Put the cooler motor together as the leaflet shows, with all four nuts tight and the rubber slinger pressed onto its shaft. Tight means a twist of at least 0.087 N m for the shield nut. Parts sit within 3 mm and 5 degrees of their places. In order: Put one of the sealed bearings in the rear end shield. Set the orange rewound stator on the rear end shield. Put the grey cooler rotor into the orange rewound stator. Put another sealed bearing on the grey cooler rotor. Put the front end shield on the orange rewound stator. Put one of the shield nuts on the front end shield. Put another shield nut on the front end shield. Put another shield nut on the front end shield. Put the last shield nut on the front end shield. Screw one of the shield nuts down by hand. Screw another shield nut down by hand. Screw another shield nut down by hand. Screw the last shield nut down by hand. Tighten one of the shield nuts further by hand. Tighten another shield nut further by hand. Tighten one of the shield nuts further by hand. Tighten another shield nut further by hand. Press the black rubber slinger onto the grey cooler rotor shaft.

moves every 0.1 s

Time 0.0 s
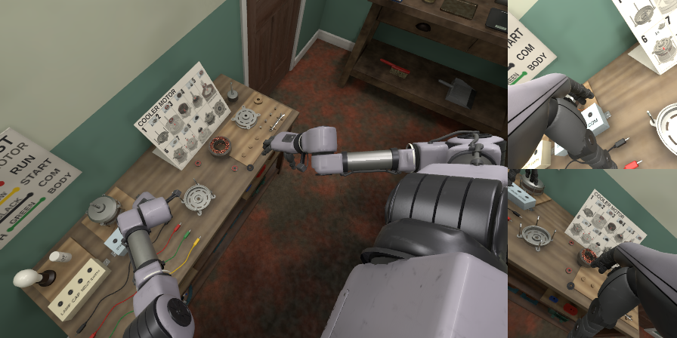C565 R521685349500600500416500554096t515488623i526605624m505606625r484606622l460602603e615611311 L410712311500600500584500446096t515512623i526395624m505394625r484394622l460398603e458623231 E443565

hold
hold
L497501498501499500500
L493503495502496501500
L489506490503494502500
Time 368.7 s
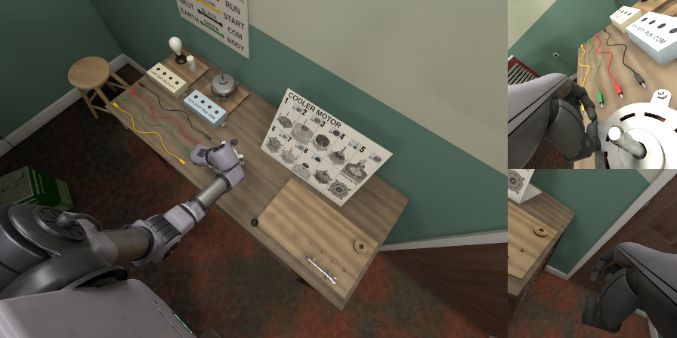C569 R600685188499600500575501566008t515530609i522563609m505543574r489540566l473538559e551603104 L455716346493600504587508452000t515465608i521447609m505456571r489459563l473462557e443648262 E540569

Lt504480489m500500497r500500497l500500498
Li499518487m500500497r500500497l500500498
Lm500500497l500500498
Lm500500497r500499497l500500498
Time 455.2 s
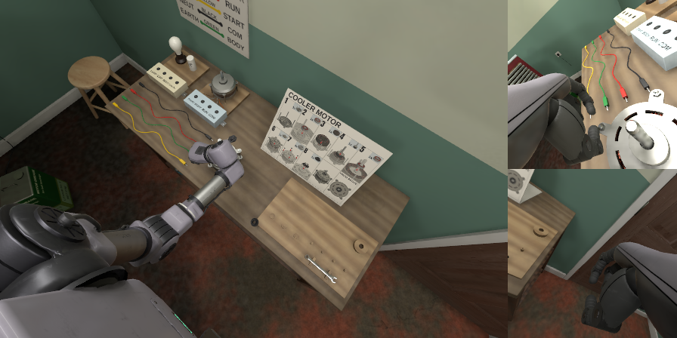C569 R600685188499600500575501566008t515530609i522563609m505543574r489540566l473538559e551603104 L454711346493600504588508454007t516469608i522438609m505456575r489460566l473462559e441648261 E540569

L500510500500502500500
L500511500500502500500
L500509500
L500506500
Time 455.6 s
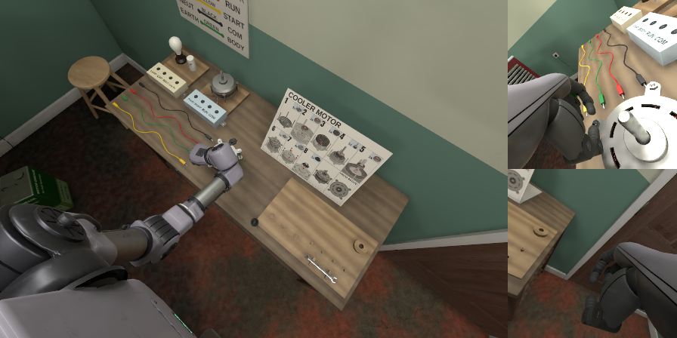C569 R600685188499600500575501566008t515530609i522563609m505543574r489540566l473538559e551603104 L454715346493600504587508452007t516469608i522438609m505456575r489460566l473462559e442648261 E540569

L500504500
hold
Lt500497500i500501500
L500501500t500493500i500504500
L500502500t500494500i500504500
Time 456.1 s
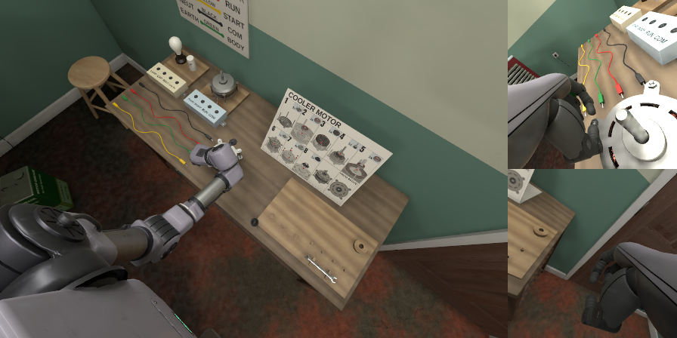C569 R600685188499600500575501566008t515530609i522563609m505543574r489540566l473538559e551603104 L454716346493600504587508452004t515467608i522439609m505456575r489460566l473462559e442648262 E540569

L500503499i500505500
L499503499t500503500i499505500
hold
Li499505500
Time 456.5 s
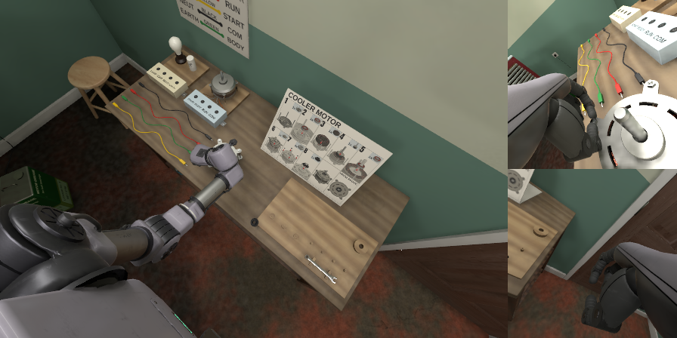C569 R600685188499600500575501566008t515530609i522563609m505543574r489540566l473538559e550603104 L454716346493600504587508452001t515466607i522445609m505456575r489460566l473462559e442648262 E540569

Li499505500
Lt500500501i500501500
Lt501490497i499507495m500500498r500500499l500500499
Lt503482493i499514490m500500497r500500497l500500497
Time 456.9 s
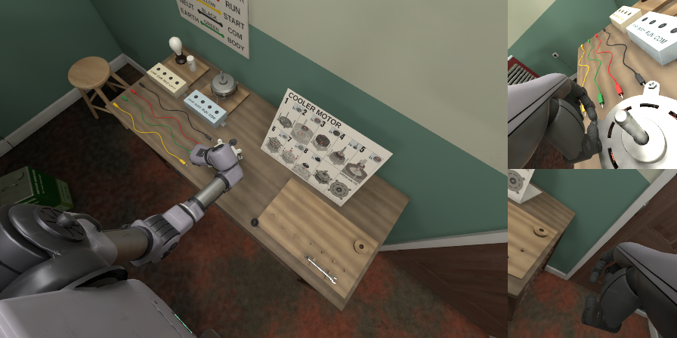C569 R600685188499600500575501566008t515530609i522563609m505543574r489540566l473538559e551603104 L454716346493600504587508452000t515466607i521447609m505456574r489460566l473462559e442648262 E540569

Lt504478489i499519486m500500497
L500503499500501500500m500500497r500500497
L500504498500507500500i499517488m500500497r500500497l500500498
L500505499499513500500t504482491m500500497l500500498
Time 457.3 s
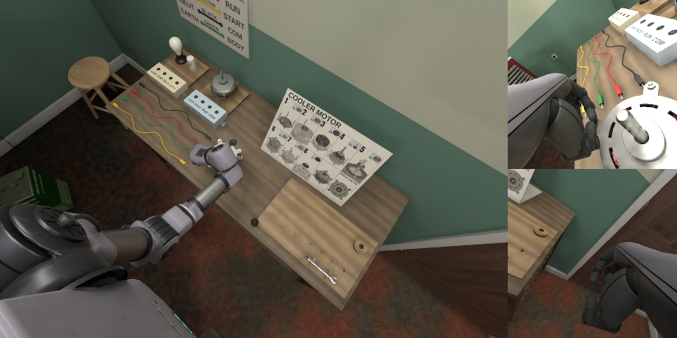C569 R600685188499600500575501566008t515530609i522563609m505543574r489540566l473538559e550603104 L454715346493600505585508449000t514463606i521449608m505456570r489460562l473462556e441648261 E540569

L500506499499516501500m500500497r500500497l500500498
L500506499500517501500m500500497l500499498
L500506499500517500500m500500497r500499497l500499498
L500506499499518500500
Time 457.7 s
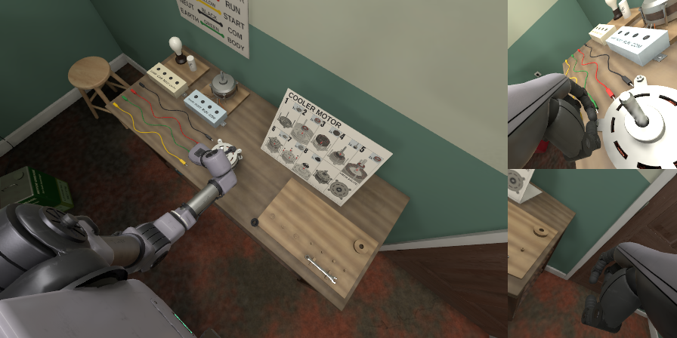C569 R600685188499600500575501566008t515530609i522563609m505543574r489540566l473538559e551603104 L454715346494600506571509430000t515463606i521449608m505456566r488459559l473461553e436648256 E540569

L500506499499517500500m500500497r500499498l500499498
L500506499500516500500
L500506499500510500500m500499498r500499499
hold
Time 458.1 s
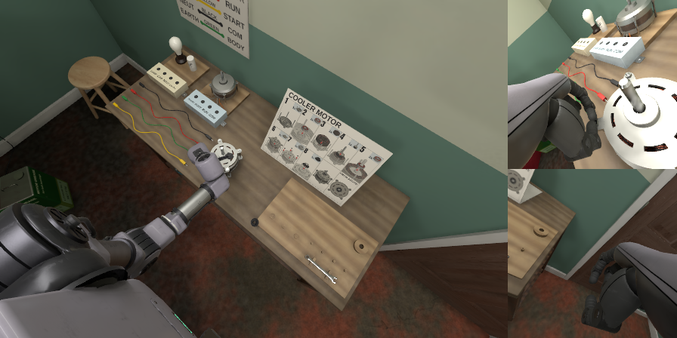C569 R600685188499600500575501566008t515530609i522563609m505543574r489540566l473538559e551603104 L454715346496600507556509417000t516463606i521449608m505456564r488458557l472460552e431648253 E540569

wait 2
Lt501490496i499509494
Lt500499500i500501500
Lt500501500i500499500
hold
Lt500502501i500498501
hold
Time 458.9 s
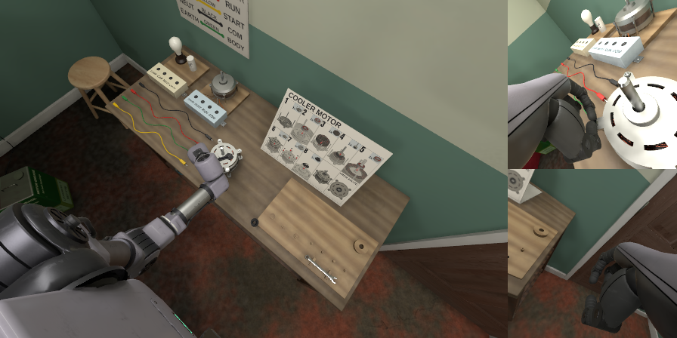C569 R600685188499600500575501566008t515530609i522563610m505543574r489540566l473538559e551603104 L454715346496600507555508417000t516464605i521448607m505455563r488458556l472460552e430648253 E540569

Lt500507503i501493502m500500501r500500501
Lt500510504i501487503m500501505r500502504l500501504
Lt500512504i501487503m500500506r500501505l501502505
Lt500509504i501493502m500500506r500501505l501502506
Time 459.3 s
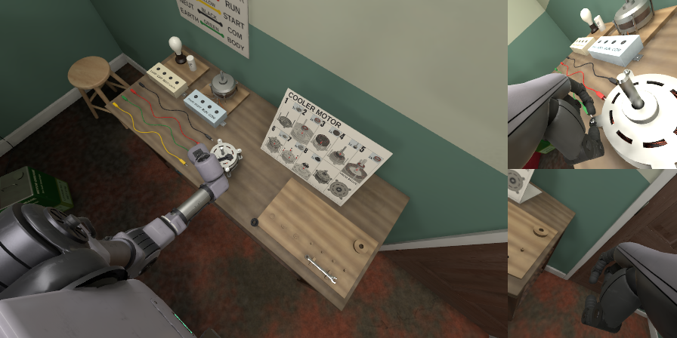C569 R600684188499600500575501566008t515530609i522563609m505543574r489540566l473538559e551603104 L454717346496600507555508417012t516473608i522436610m505456568r489459561l473462556e430648253 E540569

L500499500500496500500t500501501i500499500m500500506r500501505l500501504
L500494500500489500500t500497500i500502500m500501505r500501504
L501488500500485500500t500496500
L501483500500484500500t500497500r500500502l500500501
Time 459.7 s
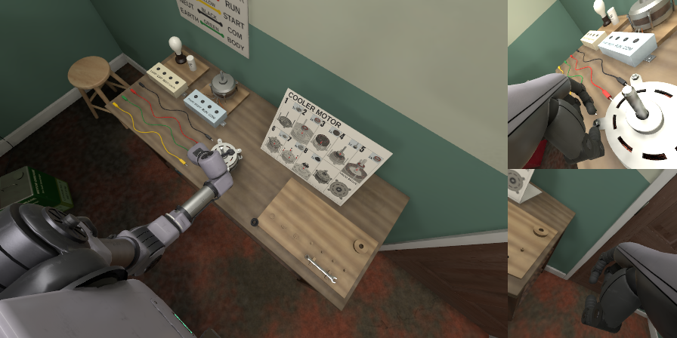C569 R600684188499600500575501566008t515530609i522563609m505543574r489540566l473538559e551603104 L454713346495600506568508427009t516471609i522438610m505457574r489460565l473463559e433648254 E540569

L500484501500488501500m500500501r500500501
hold
hold
hold
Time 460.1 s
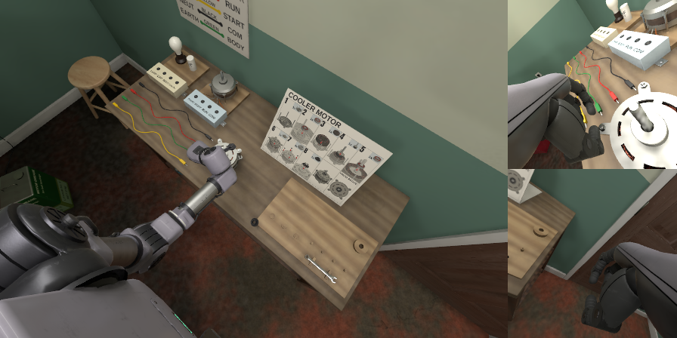C569 R600684188499600500575501566008t515530609i522563609m505543574r489540566l473538559e551603104 L454710346494600505573508432007t516470609i522438610m505457574r489460566l473463559e435648256 E540569

L500500501500518500500
L500501501500536500500
L498502499500543500500
L500501500500542499500
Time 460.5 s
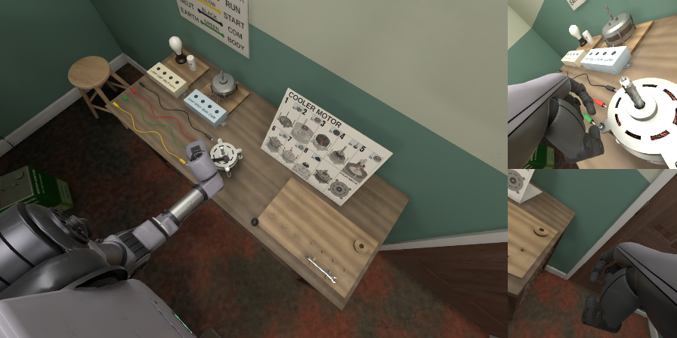C569 R600684188499600500575501566008t515530609i522563609m505543574r489540566l473538559e551603104 L454711346496600507532508406007t516470609i522438610m505457574r489460566l473463559e425647251 E540569

L501500501500536499500
L499500501500527499500
L500500500500516499500
hold
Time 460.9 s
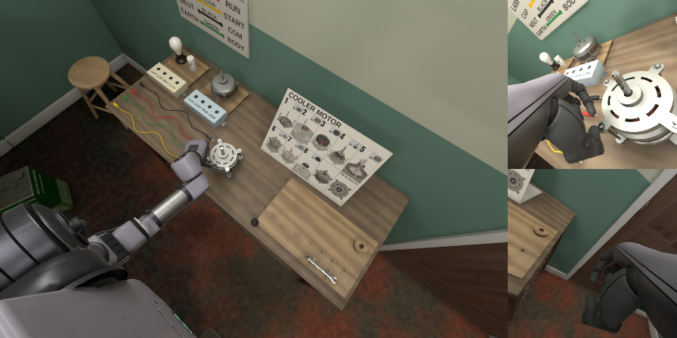C569 R600685188499600500575501566008t515530609i522563609m505543574r489540566l473538559e551603104 L454711346499600508500508400007t516470609i522438610m505457574r489460566l473463559e414644250 E540569

hold
hold
L499505501
L499510501
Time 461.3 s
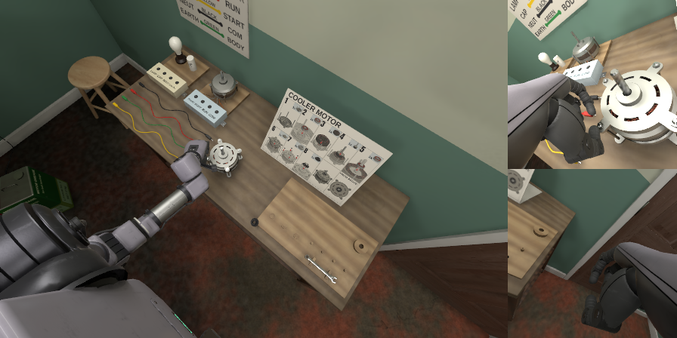C569 R600685188499600500575501566008t515530609i522563609m505543574r489540566l473538559e551603104 L454711346500600508500508400007t516470609i522438610m505457574r489460566l473463559e414644250 E540569

L500511501
L500509501
L500507500
hold
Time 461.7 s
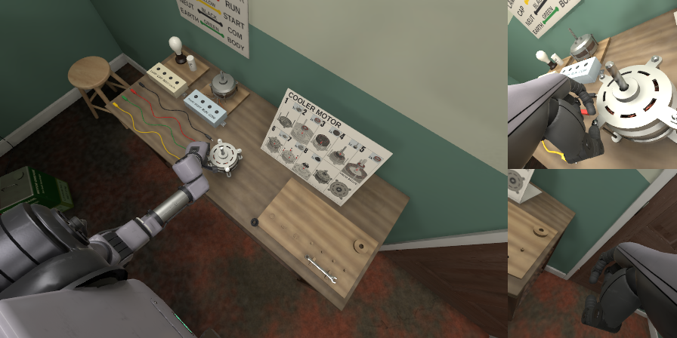C569 R600685188499600500575501566008t515530609i522563609m505543574r489540566l473538559e551603104 L454715347500600508500508400007t516470609i522438610m505457574r489460566l473463559e415645251 E540569

L500502499
Lt500499500i500502500
L500501500t500496500i500505500
L500502500
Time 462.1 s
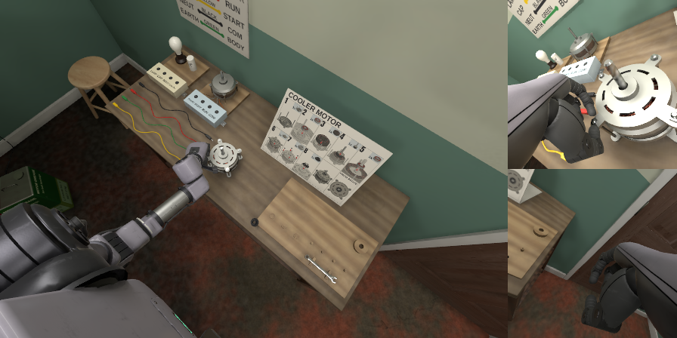C569 R600685188499600500575501566008t515530609i522563609m505543574r489540566l473538559e551603104 L454716347500600508500508400005t516469609i522441610m505457574r489460566l473463559e415645251 E540569

L500502500t500500499i500505500
L500502501t500501499i500505500
Li500505500
L500502499i500505500
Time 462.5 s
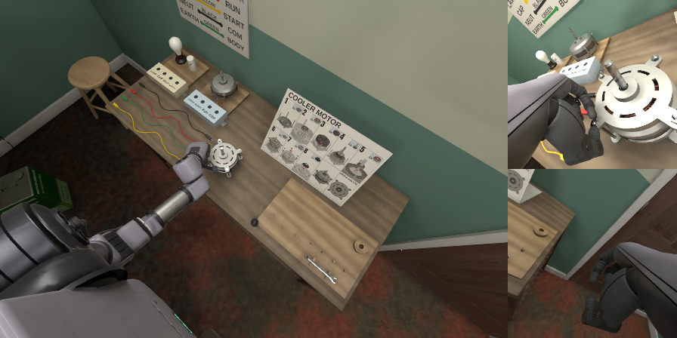C569 R600685188499600500575501566008t515530609i522563609m505543574r489540566l473538559e551603104 L454716347500600508500508400005t515471609i522446610m505457574r489460566l473463559e416645251 E540569

Lt501494498i500503498
Lt501485494i499510493m500500497r500500498l500500498
Lt503478490i499516489r500500497
Lt503477489i498518487m500500497r500500497l500500497
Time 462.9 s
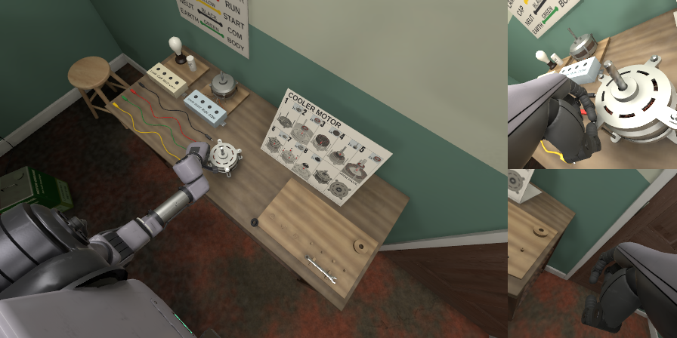C569 R600685188499600500575501566008t515530609i522563609m505543574r489540566l473538559e551603104 L455716347500600508500508400000t514466606i521449607m505457572r489460564l473463558e416645251 E540569

L499503499500501500500t504481491i499516489m500500497r500500497
L499505499500506500500m500500497r500500497l500500498
L499505499500512501500m500500497r500500497l500500498
L499505499500515501500t504479489m500500497r500500497l500500498
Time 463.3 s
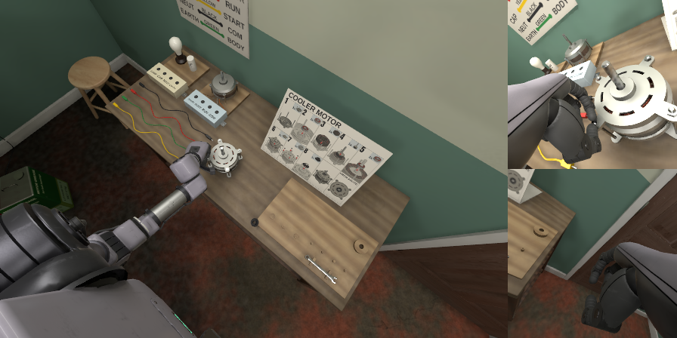C569 R600685188499600500575501566008t515530609i522563609m505543574r489540566l473538559e551603104 L455715347501600508489508401000t515466608i521449607m505457568r489460560l473463555e414644251 E540569

L499505499500517500500m500500497r500499497l500500498
L500505499500517500500m500500497l500499498
L500505499500515500500m500500497r500499498l500499498
L500505499500509500500r500499498
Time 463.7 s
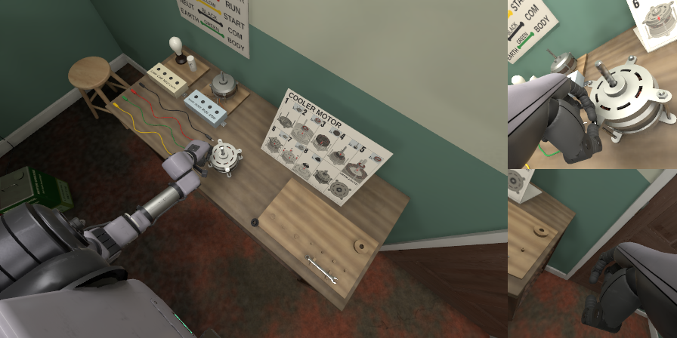C569 R600685188499600500575501566008t515530609i522563609m505543574r489540566l473538559e551603104 L455715347503600508467508406000t516466608i521449608m505456564r488459557l473462553e409642253 E540569

Lm500499498l500499499
Lr500499499l500499499
Lm500499499r500499500
Lr500499500l500499499
Lt502484492i499510493m500500502r500500502l500500501
Lt501495497i500498499m500501506r500502506l500501504
Lt501502500i501490502m500503509r500502506l501503506
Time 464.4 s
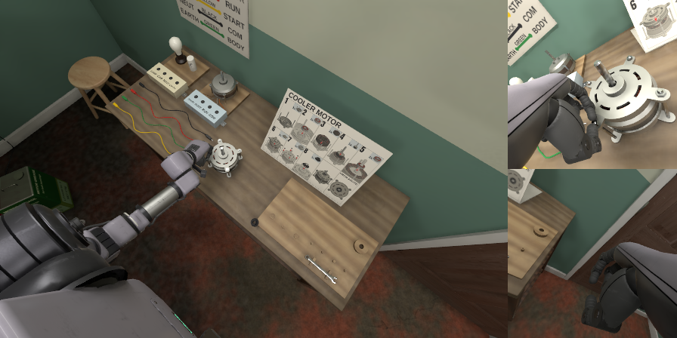C569 R600685188499600500575501566008t515530609i522563609m505543574r489540566l473538559e551603104 L455715347503600508466508406000t515466607i521448607m505456565r488458558l473461553e408642253 E540569

Lt501503501i501488503m500501508r500501506l501502506
Li501488504m500500506r500501505l500501505
Lt500503501
Li500499501
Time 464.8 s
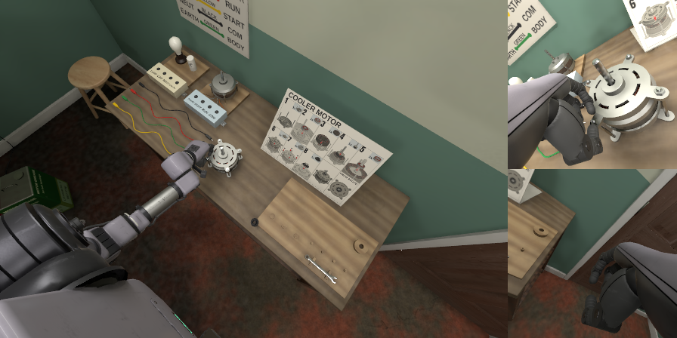C569 R600685188499600500575501566008t515530609i522563609m505543574r489540566l473538559e551603104 L455716347503600508466508406006t516468607i522437609m505457574r489460565l473463559e408642253 E540569

Li500501500
L500498500500498500500i500502500
L500493499500495501500
L500484500500495501500
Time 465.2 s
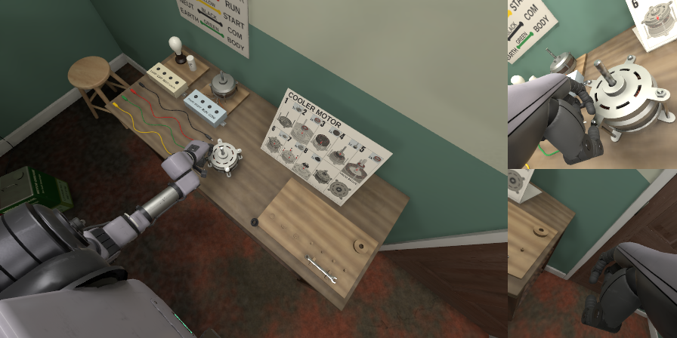C569 R600684188499600500575501566008t515530609i522563609m505543574r489540566l473538559e551603104 L455715347502600508470508405008t515470608i522437610m505457574r489460566l473463560e408642253 E540569

L500479500500497500500
L499485500
hold
hold
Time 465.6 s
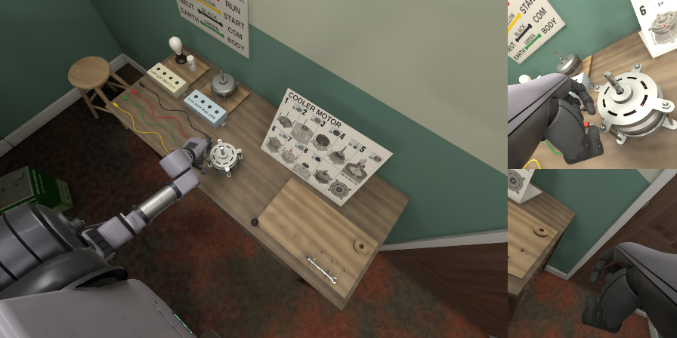C569 R600685188499600500575501566008t515530609i522563609m505543574r489540566l473538559e551603104 L454709346502600508472508404008t515470608i522437610m505457574r489460566l473463560e406641252 E540569

hold
L502501488501511500500t500502500i500498500
L504502473503522501500t500506500i500494500
L505503458504529501500t500509500i501491500
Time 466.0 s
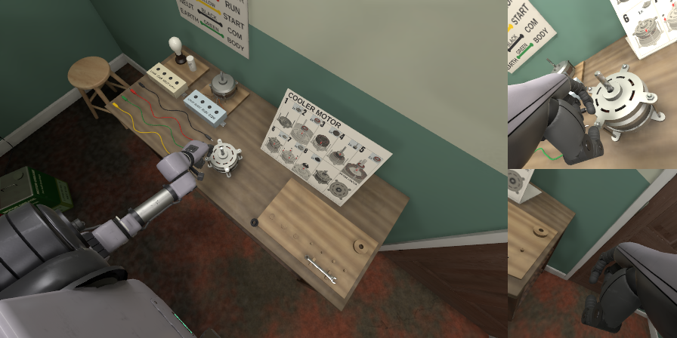C569 R600685188499600500575501566008t515530609i522563609m505543574r489540566l473538559e551603104 L455709341503600509458510410011t515472608i522435610m505457574r489460566l473463560e402639249 E540569

L510504450504531500500t500510501i501490500
L514504446504531500500t500511502i501489502
L518504446504530499500t500511506i501489506
L522503448504530498500t500510508i500492508
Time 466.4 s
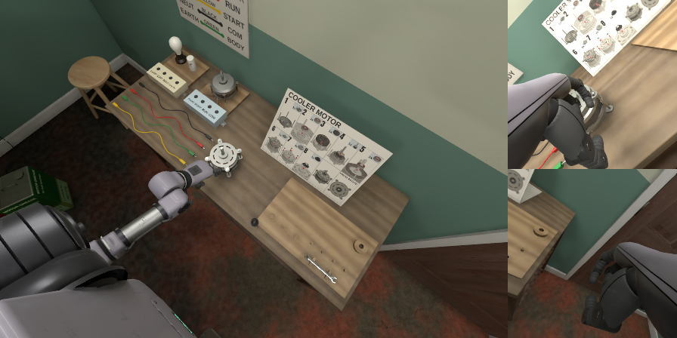C569 R600685188499600500575501566008t515530609i522563609m505543574r489540566l473538559e551603104 L461711319507599514423514438031t515485611i524422612m505457574r489460566l473463560e397636237 E540569

L525503452503530498500i500494507
L530503454503530498500
L534503457502530497500t500501502
L538503459502531497500
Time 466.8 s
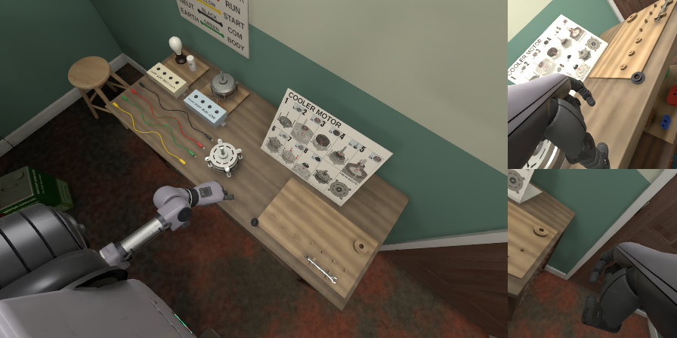C569 R600685188499600500575501566008t515530609i522563609m505543574r489540566l473538559e551603104 L473713300515598515405518476040t515492617i524416619m505457574r489460566l473463560e400636229 E540569

L541502463502530497500
L543502467502531496500
L545502471501532495500
L536502480501529496500
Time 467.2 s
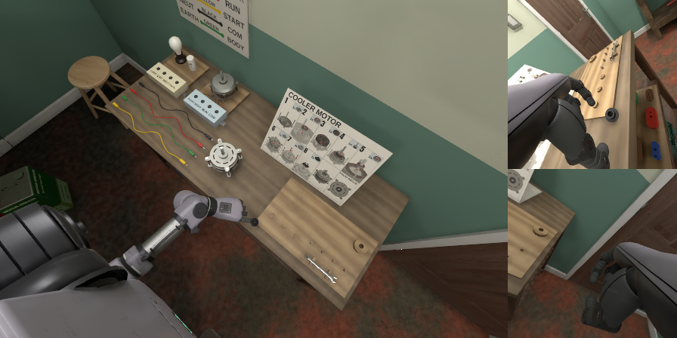C569 R600684188499600500575501566008t515530609i522563609m505543574r489540566l473538559e550603104 L492714285525596509405523520040t515492618i524416619m505457574r489460566l473463560e414642228 E540569

L526501487500525497500
L514501493500515498500
L505500498500506499500
hold
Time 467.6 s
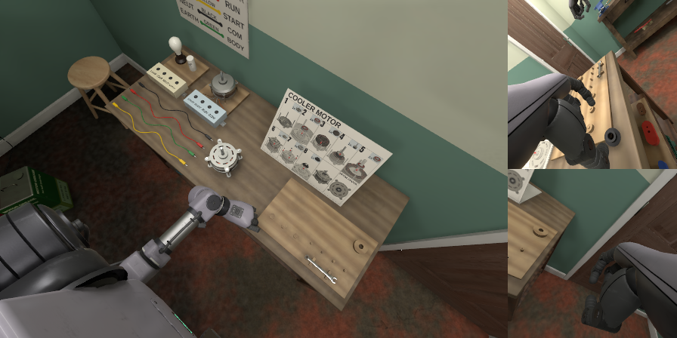C569 R600685188499600500575501566008t515530609i522563609m505543574r489540566l473538559e550603104 L499714282530595504413525542040t515492618i524416619m505457574r489460566l473463560e422645231 E540569

hold
hold
Lt500502501i500497502m500500504
Lt500508505i501490506m500495523
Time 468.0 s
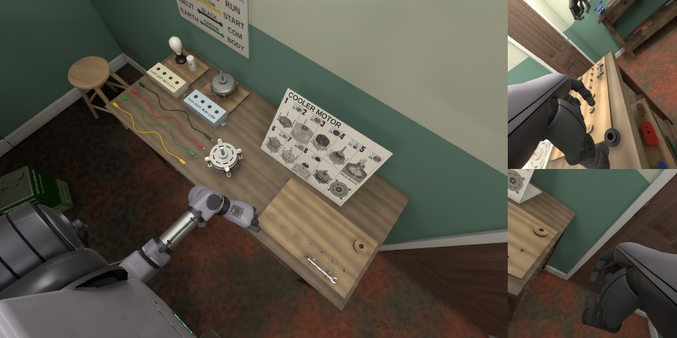C569 R600685188499600500575501566008t515530609i522563609m505543574r489540566l473538559e551603104 L499714282530595504413525542041t515492618i524415620m505457575r489460566l473463560e422645231 E540569

Lt500513506i501484506m500471544
Lt500517503i501487503m500448543
Li501491499m500445526
Lm500466507
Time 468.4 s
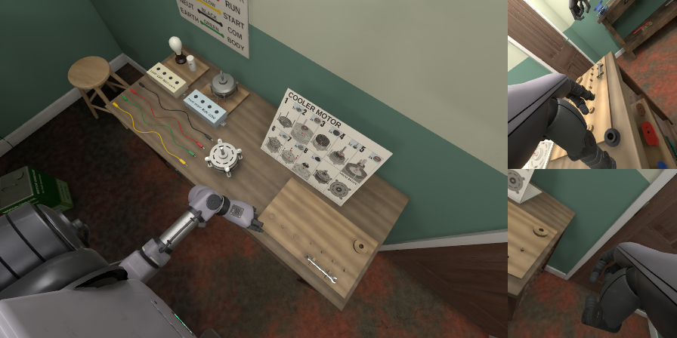C569 R600685188499600500575501566008t515530609i522563609m505543574r489540566l473538559e551603104 L499714282530595504413525542089t515509623i525399626m505411625r489460566l473463560e422645232 E540569

Lt500503499m500483500
Lt500502500
Lm500496500
hold
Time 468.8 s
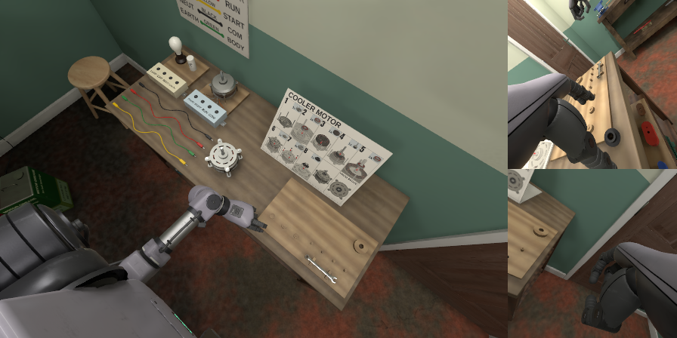C569 R600685188499600500575501566008t515530609i522563609m505543574r489540566l473538559e551603104 L499714282530595504413525542096t515513623i526398626m505394625r489460566l473463560e422645232 E540569

hold
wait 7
L501503500t500492502i500501500m500503500
L501506501t500489502i500504500m500507500
L502507501t500486501i499507499m500510500
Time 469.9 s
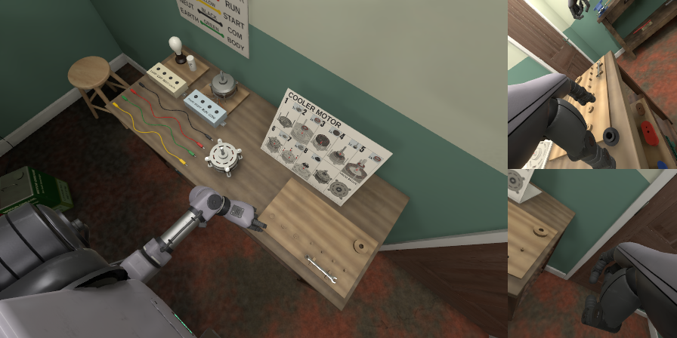C569 R600685188499600500575501566008t515530609i522563609m505543574r489540566l473538559e551603104 L499716282530595504413525542088t515504625i525404627m505398625r489460566l473463560e422645232 E540569

L502507501t500488500i500505498m500511500
L502507500t500490499m500511500
L502506500t500491500i500504499m500511500
Lt500491500i499507500m500511500
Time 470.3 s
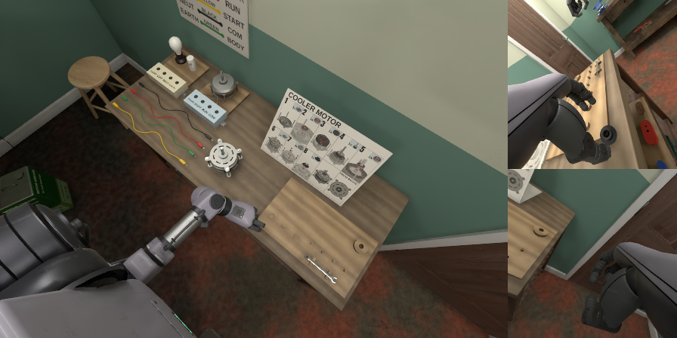C569 R600685188499600500575501566008t515530609i522563609m505543574r489540566l473538559e551603104 L500718282530595504413525542065t515491624i524410625m505412625r489460566l473463560e424645233 E540569

Lt500490500i499510500m500511500
Lt500489500i499511500m500511500
Lt500496500i499511500m500510500
Lt500498500i500505500m500505500
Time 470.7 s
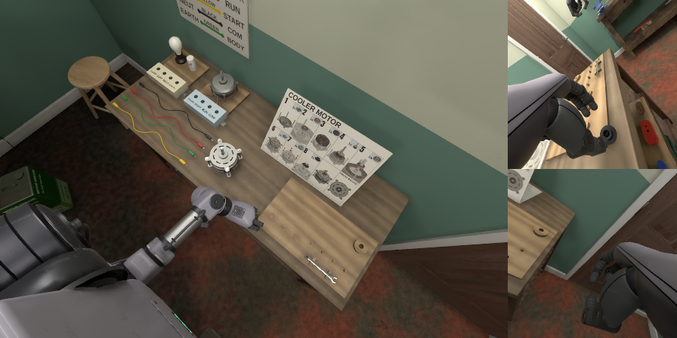C569 R600685188499600500575501566008t515530609i522563609m505543574r489540566l473538559e551603104 L500718282530595504413525542043t515481624i523422625m505424625r489460566l473463560e424646233 E540569

Lt500498500i500505500m500503500
Lt500499500i500501500
Lt500493499i500504500m500504499r500500499l500499498
L500501500t500499500i500501500m500501500r500500501l500499500
L500506501500502497500t500496500i500502500m500502500r500499500
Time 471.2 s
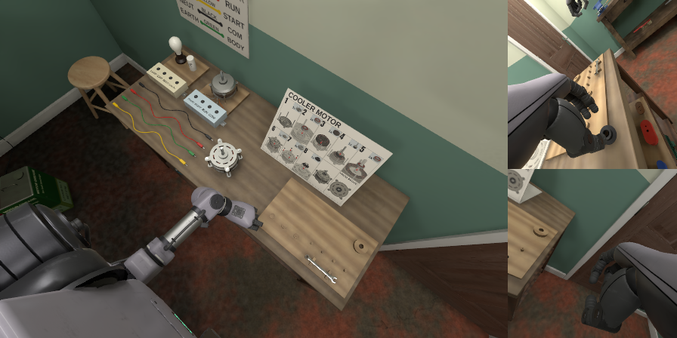C569 R600685188499600500575501566008t515530609i522563609m505543574r489540566l473538559e551603104 L500719282530595504413526542034t515477624i523427625m505429625r489460566l473462559e424646233 E540569

L500513503501503493500t500502500m500498500r500500501l500500501
L501518504501503493500m500499500
L504518501501501497500t500502500
L506516500
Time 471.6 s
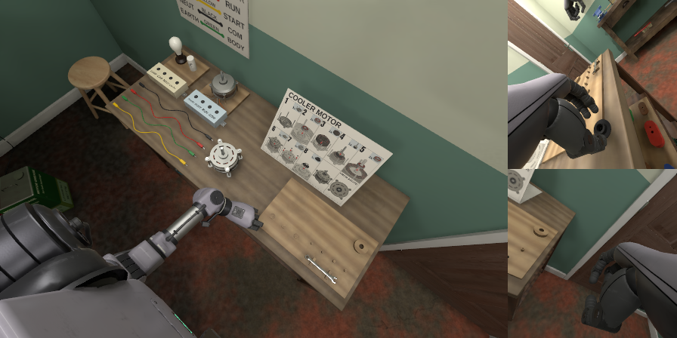C569 R600685188499600500575501566008t515530609i522563609m505543574r489540566l473538559e551603104 L502726283537593504417531545036t515479624i523428625m505428625r489460566l473462560e425646238 E540569

L505513500
L503508501
L502505501
hold
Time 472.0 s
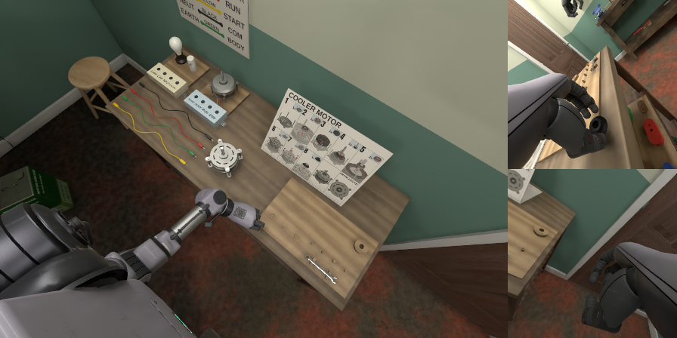C569 R600685188499600500575501566008t515530609i522563609m505543574r489540566l473538559e551603104 L502728283536593504416531545034t515476624i523428625m505428625r489460566l473462560e427647240 E540569

hold
Lt500498501i500504500m500504500
hold
Lt500498501i500504500m500504500
Lt500498500i500504500m500504500
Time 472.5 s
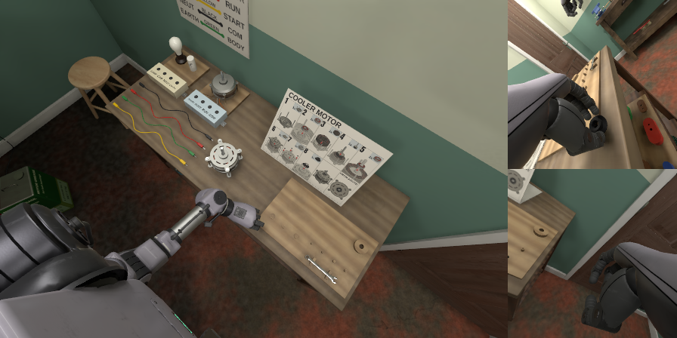C569 R600685188499600500575501566008t515530609i522563609m505543574r489540566l473538559e551603104 L502728284536593505416530546027t515473624i522431625m505431625r489460566l473462560e427647239 E540569

L501503498t500498500i500504500m500504500
Lt500497500i500504500m500504500
Lt501498501i500504500m500504500
Lt501498501i500504500m500504500
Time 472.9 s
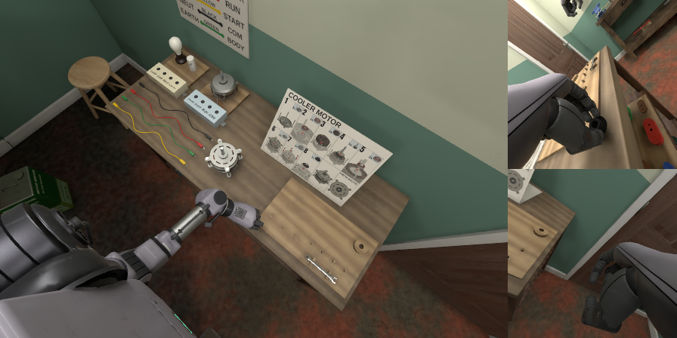C569 R600685188499600500575501566008t515530609i522563609m505543574r489540566l473538559e551603104 L502729283537593505416531546019t514470624i522436625m505436625r489460566l473462560e427647240 E540569

Lt501503501i500505500m500499500
Li500505500m500499500
Lt501498500i500501500m500502500
Lt502492498i500502499m500505499r500500498l500500499
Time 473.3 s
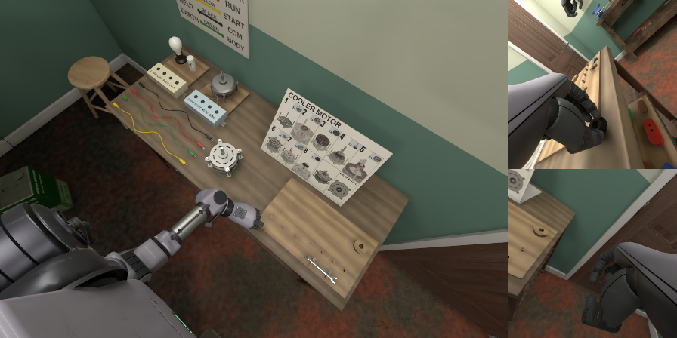C569 R600685188499600500575501566008t515530609i522563609m505543574r489540566l473538559e551603104 L503728283537593504417531546018t514471624i522439626m505435626r489460566l473462560e427647240 E540569

Lt502485496i500505497m500508497r500500497l500500497
Lt502484495i499507497m500509496r500500497
Lr500500497
Lr500500497l500500498
